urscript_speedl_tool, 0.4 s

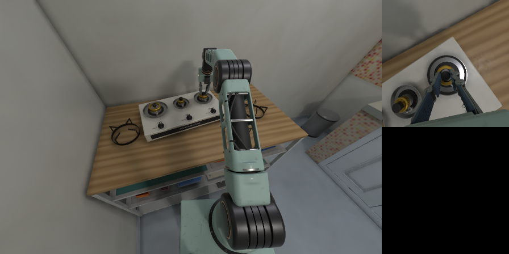R 91 511 786, -1 95 32, 100 0 5, 26. Camera 1513, 0 75 66, 100 0 0

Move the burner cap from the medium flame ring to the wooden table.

speedl(in_tool([0.013, 0.000, -0.038, 0.00, 0.00, 0.00]), a=5)
rq_move(211)
